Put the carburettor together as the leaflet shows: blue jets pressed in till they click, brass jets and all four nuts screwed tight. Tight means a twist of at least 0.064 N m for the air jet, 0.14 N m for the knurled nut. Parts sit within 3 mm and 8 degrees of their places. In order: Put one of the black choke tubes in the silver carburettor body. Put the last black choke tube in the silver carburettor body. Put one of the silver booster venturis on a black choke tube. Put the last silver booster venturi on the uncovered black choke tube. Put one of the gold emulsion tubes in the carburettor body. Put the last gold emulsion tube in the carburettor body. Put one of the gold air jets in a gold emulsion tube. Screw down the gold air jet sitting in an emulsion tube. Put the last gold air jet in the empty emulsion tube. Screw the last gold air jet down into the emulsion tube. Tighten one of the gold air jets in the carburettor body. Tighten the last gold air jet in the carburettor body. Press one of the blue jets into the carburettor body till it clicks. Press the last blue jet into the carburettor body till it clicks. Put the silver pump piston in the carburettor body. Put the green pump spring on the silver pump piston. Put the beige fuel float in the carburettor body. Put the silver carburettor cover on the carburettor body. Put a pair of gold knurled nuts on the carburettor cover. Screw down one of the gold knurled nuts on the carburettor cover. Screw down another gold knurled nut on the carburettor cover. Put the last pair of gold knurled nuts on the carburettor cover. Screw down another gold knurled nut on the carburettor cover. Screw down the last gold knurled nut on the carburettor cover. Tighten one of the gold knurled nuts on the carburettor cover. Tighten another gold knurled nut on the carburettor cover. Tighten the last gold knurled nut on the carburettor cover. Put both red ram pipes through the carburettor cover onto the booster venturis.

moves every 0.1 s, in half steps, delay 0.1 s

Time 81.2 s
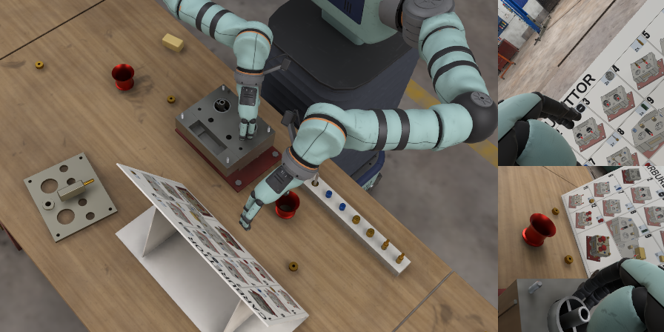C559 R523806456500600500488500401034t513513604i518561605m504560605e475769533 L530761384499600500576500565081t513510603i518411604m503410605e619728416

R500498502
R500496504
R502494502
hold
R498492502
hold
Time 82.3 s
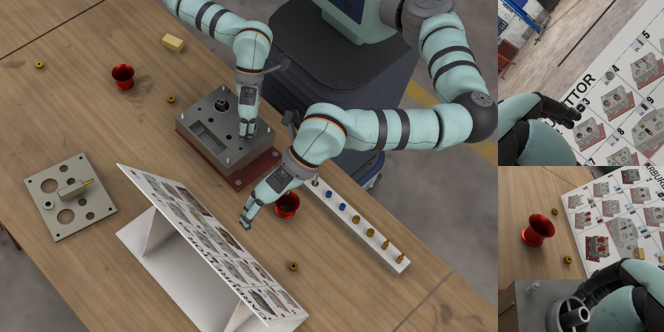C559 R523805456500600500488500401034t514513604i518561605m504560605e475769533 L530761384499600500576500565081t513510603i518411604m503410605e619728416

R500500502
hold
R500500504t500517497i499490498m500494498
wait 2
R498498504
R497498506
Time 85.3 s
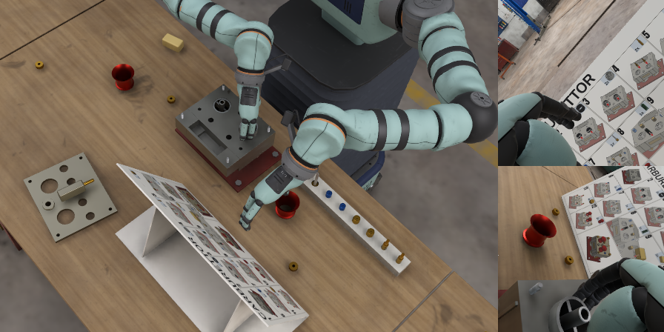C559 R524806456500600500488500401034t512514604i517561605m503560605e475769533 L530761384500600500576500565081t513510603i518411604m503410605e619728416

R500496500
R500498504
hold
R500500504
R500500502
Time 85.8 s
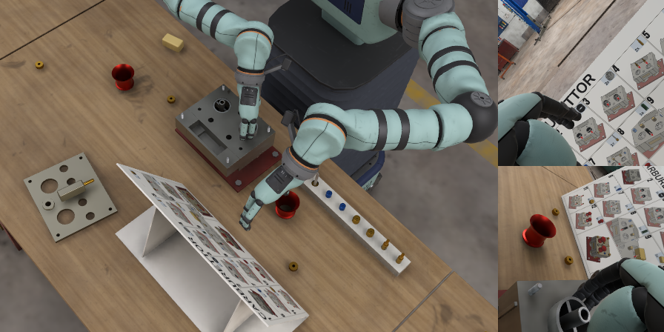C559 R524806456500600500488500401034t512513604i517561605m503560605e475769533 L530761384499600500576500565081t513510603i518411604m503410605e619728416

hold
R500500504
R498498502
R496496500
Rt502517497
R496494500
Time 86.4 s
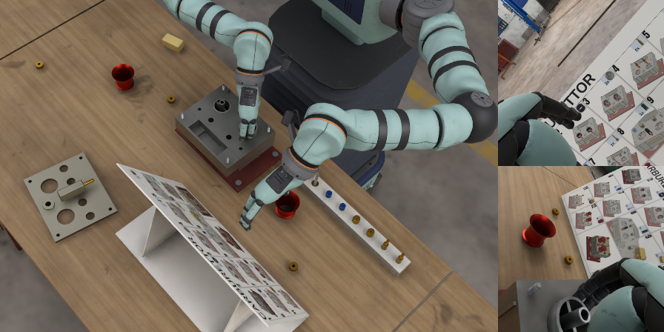C559 R523806456500600500488500401034t512513604i518561605m503560605e475769533 L530761384499600500576500565081t513510603i518411604m503410605e619728416

R496492504
R498494504
R500498504
R500500504
hold
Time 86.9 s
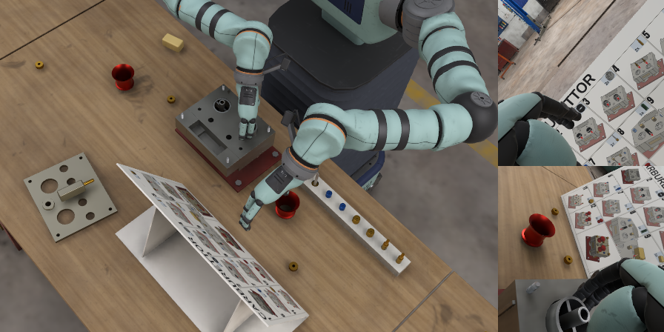C559 R523806456500600500488500401034t513513604i518561605m503560605e475769533 L530761384499600500576500565081t513510603i518411604m503410605e619728416

R500498502
R500500502
hold
R500500504
hold
R498500502
R498496504
R496496504
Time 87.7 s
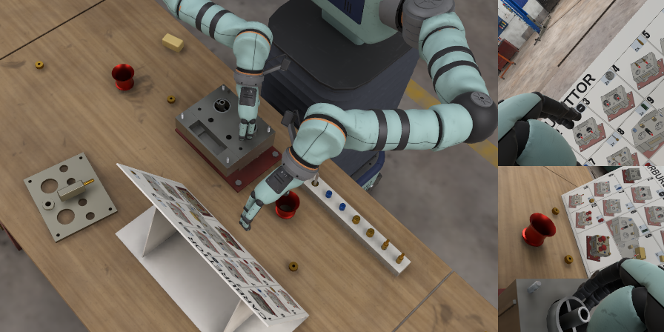C559 R523806456500600500488500401034t513513604i518561605m503560605e475769533 L530761384499600500576500565081t513510603i518411604m503410605e619728416

R498496502
R500498502
hold
R500500504
hold
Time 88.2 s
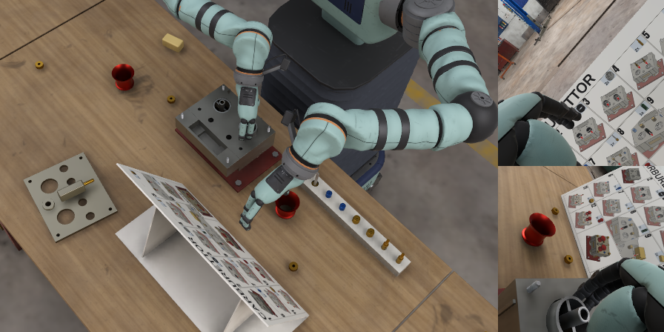C559 R523806456500600500488500401034t513513604i518561605m503560605e475769533 L530761384499600500576500565081t513510603i518411604m503410605e619728416

hold
R498496504
R499496506
hold
R500498504t499517497
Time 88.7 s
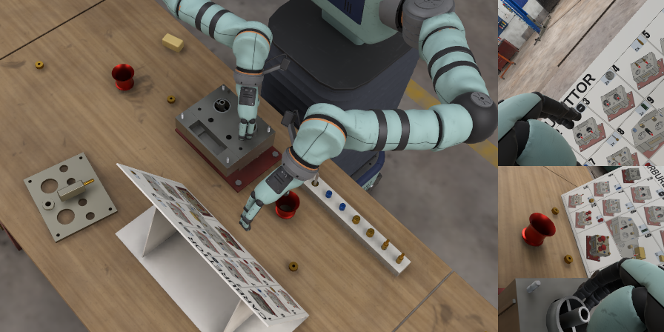C559 R523806456500600500488500401034t513514604i518561605m503560605e475769533 L530761384499600500576500565081t513510603i518411604m503410605e619728416

R500500504
hold
hold
R499498506
R501496506
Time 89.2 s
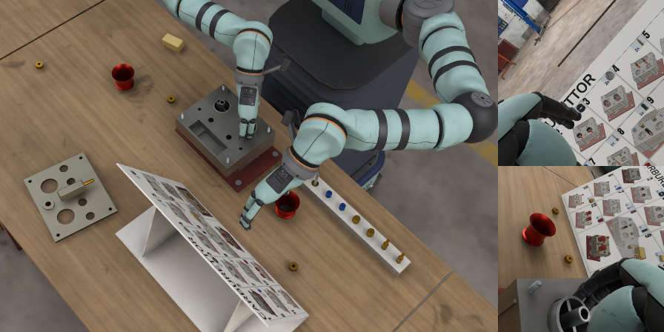C559 R523806456500600500488500401034t513514604i518561605m503560605e475769533 L530761384499600500576500565081t513510603i518411604m503410605e619728416

R500496504
R500498502
hold
R500500504
hold
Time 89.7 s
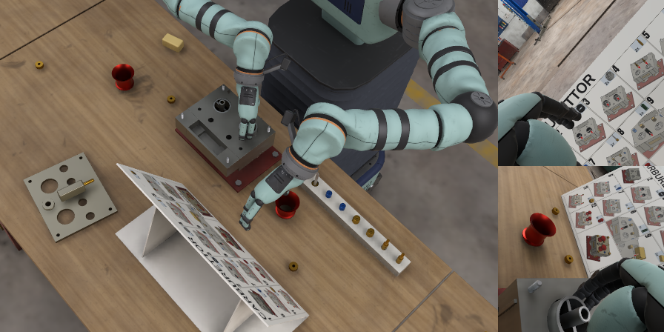C559 R523806456500600500488500401034t512514604i518561605m503560605e475769533 L530761384499600500576500565081t513510603i518411604m503410605e619728416

R503496506
R502496504
hold
R500498502
hold
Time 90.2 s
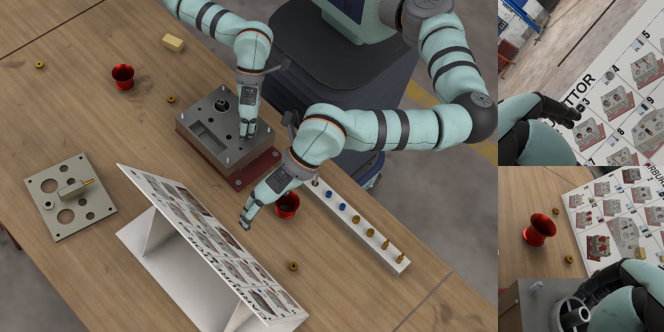C559 R523806456500600500488500401034t512514604i518561605m503561605e475769533 L529761384500600500576500565081t513510603i518411604m503410605e619728416

R500500504
hold
R502496502
hold
Rt502516497
R500498504
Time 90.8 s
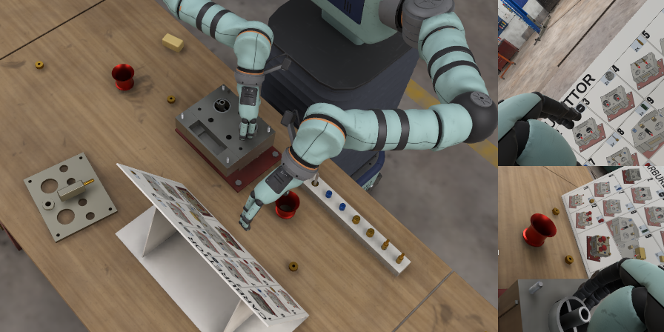C559 R523806456500600500488500401034t512514604i517561605m503560605e475769533 L529761384500600500576500565081t513510603i518411604m503410605e619728416

R500500504
hold
R502500502
R502498502
R502496502
R500496502
R500498502
hold
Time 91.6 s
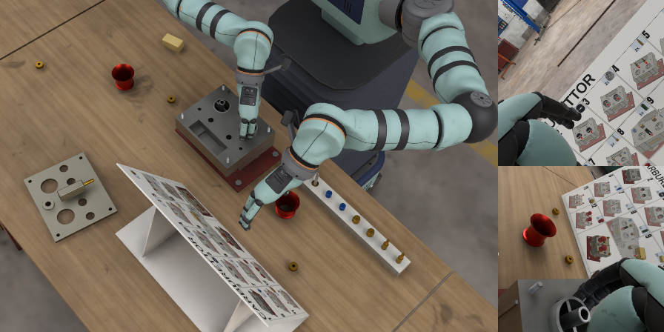C559 R523806456500600500488500401034t512514604i517561605m503560605e475769533 L530761384499600500576500565081t513510603i518411604m503410605e619728416

R500500504
R500500502
R502496498
R500496500
hold
R500498504
hold
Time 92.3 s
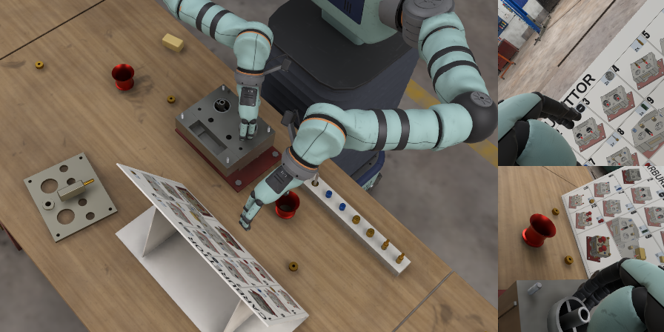C559 R523806456500600500488500401034t512513604i517561605m503560605e475769533 L530761384500600500576500565081t513510603i518411604m503410605e619728416

R500500504
R500500502t503517497
R498498500
R498496500
hold
R496492502
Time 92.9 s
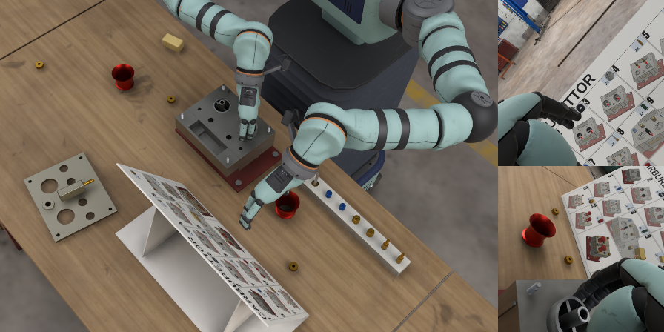C559 R523806456500600500488500401034t513513605i517561605m503559605e475769533 L530761384500600500576500565081t513510603i518411604m503410605e619728416

R498492502
R500496502
R500500504t500518497
hold
R500500502
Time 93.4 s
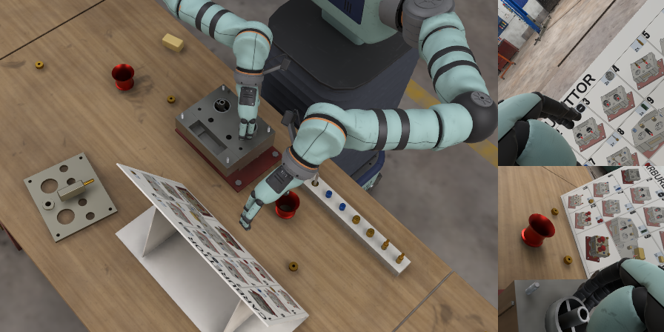C559 R523806456500600500488500401034t514513605i517561605m503559605e475769533 L530761384499600500576500565081t513510603i518411604m503410605e619728416

hold
hold
R500500504t499517497
hold
hold
R500498502
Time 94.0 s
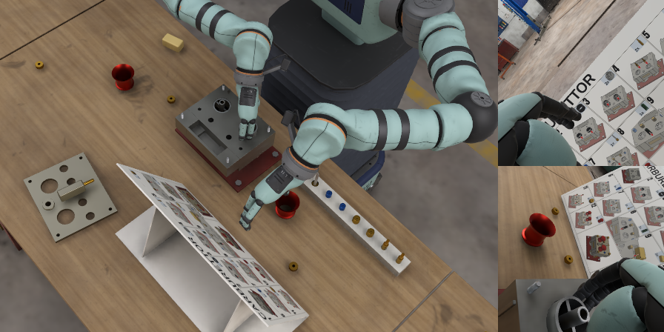C559 R523806456500600500488500401034t513513605i517561605m503559605e475769533 L530761384499600500576500565081t513510603i518411604m503410605e619728416

hold
R499496506
R499494506
hold
R500492504
hold
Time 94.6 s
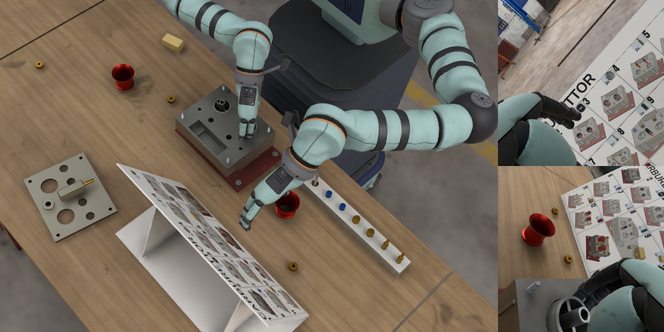C559 R523805456500600500488500401034t513513605i517561605m503560605e475769533 L530761384499600500576500565081t513510603i518411604m503410605e619728416

hold
R500498504
hold
R500500504
R500500504
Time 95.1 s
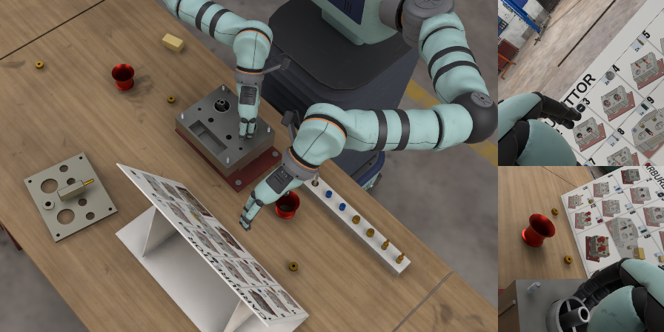C559 R523805456500600500488500401034t513513604i518561605m503560605e475769533 L530761384499600500576500565081t513510603i518411604m503410605e619728416

hold
R500498502
hold
R500498504
hold
R500496502
hold
R500496504
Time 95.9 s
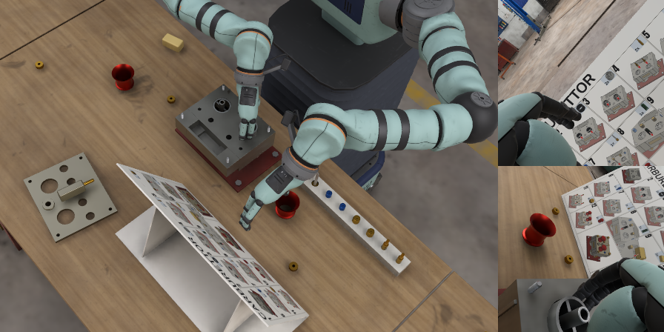C559 R523806456500600500488500401034t512513604i517561605m503560605e475769533 L530761384500600500576500565081t513510603i518411604m503410605e619728416

hold
R500498504
hold
R500500504
R498500502
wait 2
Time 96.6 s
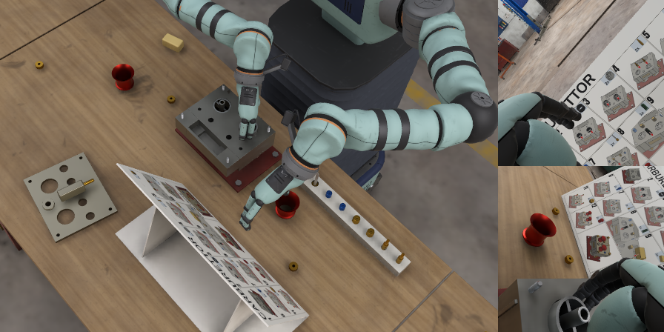C559 R523806456500600500488500401034t512513604i517561605m503560605e475769533 L530761384499600500576500565081t513510603i518411604m503410605e619728416

hold
R500498502
hold
R498494502
R500494504
hold
R502494502
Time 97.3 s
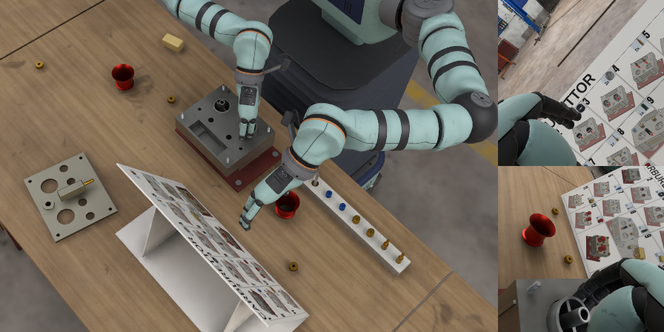C559 R523806456500600500488500401034t512513604i517561605m503560605e475769533 L530761384500600500576500565081t513510603i518411604m503410605e619728416

hold
R500494502
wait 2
Rt501513498i500492498m500495498
Rt500504500i500497500m500498500
Rt500499500i500501500m500501500
Rt500499500m500502500
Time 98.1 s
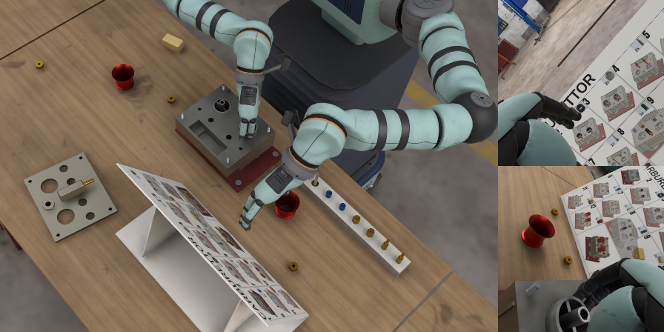C559 R523805456500600500488500401036t512512605i518561605m503560605e475769533 L530761384499600500576500565081t513510603i518411604m503410605e619728416

Rt500499500i500502500m500502500
Rt500498500i500502500m500503500
Rt500495500i500507500m500507500
Rt500493500i500510500m500510500
Rt500496500i500508500
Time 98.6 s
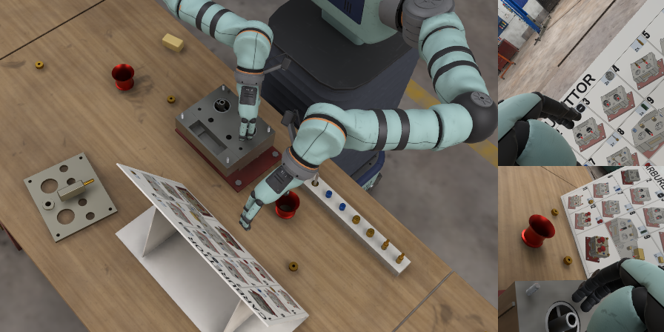C559 R523805456500600500488500401045t512509605i518566606m503566605e475769533 L530761384499600500576500565081t513510603i518411604m503410605e619728416

Rm500505500
Rt501500500
hold
hold
R500484504
R500466504
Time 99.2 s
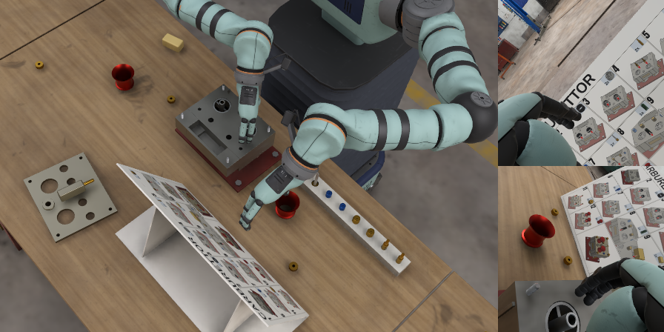C559 R523804456500600500488500401054t513506605i518572605m503572605e475768533 L530761384500600500576500565081t513510603i518411604m503410605e619728416

R497444506
R489428511
R468440525500492500500
R450462541500484500500
R439484551500480498500
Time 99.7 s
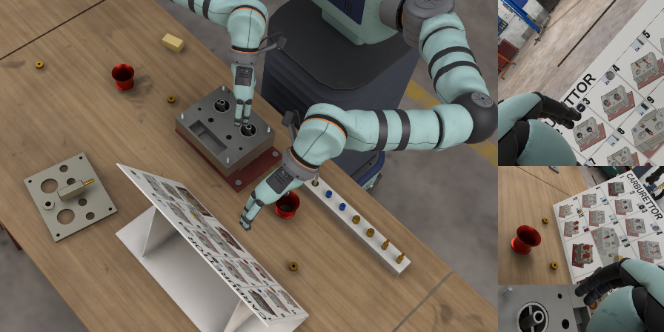C559 R517790461500600500494500400054t513506605i518573605m503572605e469759539 L530761384499600500576500565081t513510603i518411604m503410605e619728416

R433498551500480498500
R431502551500480500500
R433502551502480502500
R435502551502480500500e484512578
R437502551500482500500
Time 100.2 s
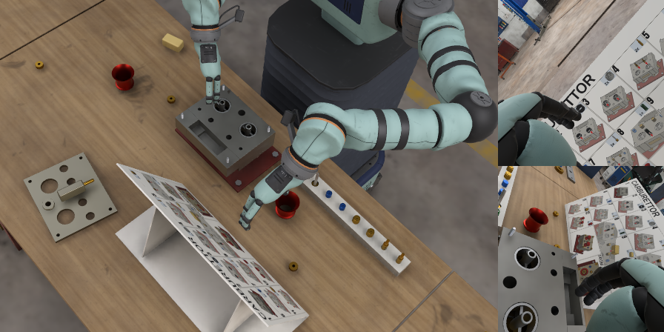C559 R498791475500600500514500401054t513506605i518573605m503572605e461762562 L530761384499600500576500565081t513510603i518411604m503410605e619728416

R437502551500482500500
R437502551502480500500
R435502551502480500500
R435502549500482500500
R440500544500484500500
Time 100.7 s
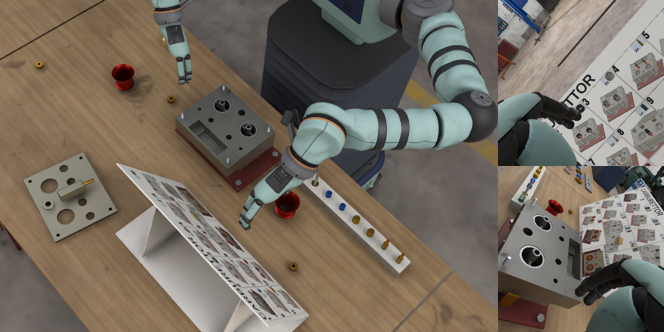C559 R481792488501600499531499405054t513506605i518573605m503572605e460762581 L529761384500600500576500565081t513510603i518411604m503410605e619728416

R450498539500486502500
R465498528500490502500
R480498516502494500500
R493498507
hold
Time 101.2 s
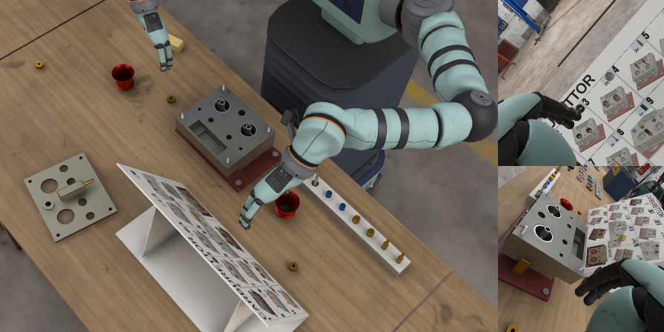C559 R472792494501600500539499408054t513506605i518573605m503572605e461761587 L529761384500600500576500565081t513510603i518411604m503410605e619728416

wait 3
R502498502
hold
hold
L514502503500502500500t500498501i500502501m500503500
L531508505500504500500t500492501i500508501m500508500
L555516506500506500500t500489501i500511501m500512500
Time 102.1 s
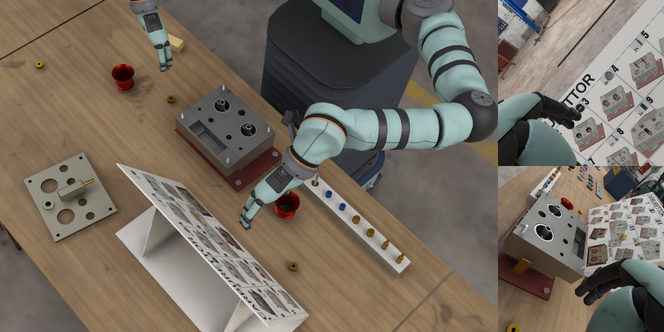C559 R472792494501600500539500408054t513506605i518573605m503572605e461761587 L531762384500600500576500565081t513509604i518412605m503412605e622728416

L577522506500510500500t500487500i500512500m500512500
L587526505500512500500t500488500i500511500m500512500
L587528503500512500500t500488500i500511500m500512500
R502498500 L583534504502510500500t500493500i500511500m500512500
L581538504502510500500t500494500i500504500m500505500
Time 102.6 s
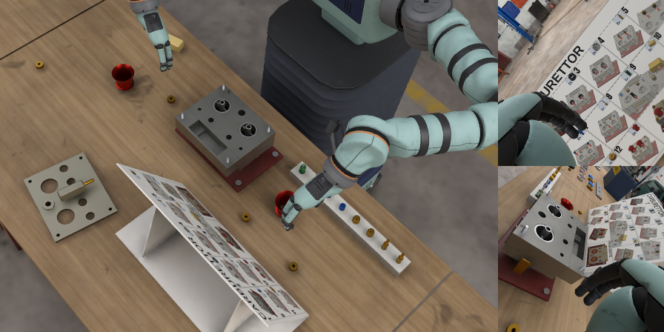C559 R472792494501600500539500408054t513506605i518573605m503572605e461761587 L552769385499600500582501557048t513491605i518430606m503430605e644729421

L583534505502512500500t500496500i500505500m500505500
L587530507502512498500t500496500m500502500
L587530505500512498500t499500500i500501500m500501500
L585530505500510500500t500493499i500505499m500503499
L585530505502510500500t500498500i500501500m500501500
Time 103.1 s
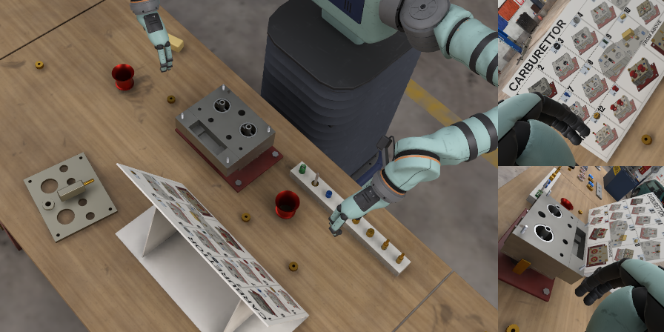C559 R472792494501600500539500408054t513506605i518573605m503572605e461761587 L575779386499600500588501548038t513486605i518436606m504436605e660724433

L585530505502512500500t500495500i500504500m500502500
L587530505500512500500t500501500i500498500m500499500
L587530505500512498500m500499500
L581536506500512498500t500502500
L571546507500512500500
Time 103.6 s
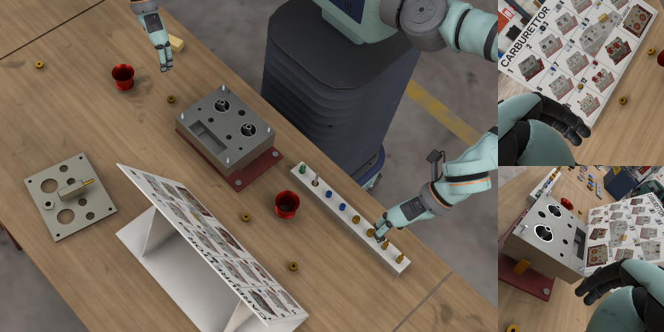C559 R472792494501600500539500408054t513506605i518573605m503572605e461761587 L599789387499600500592501538034t513484604i518437605m504437605e669719443

L553562507
L533574505500504498500
L516572502
L506560501
L500542502
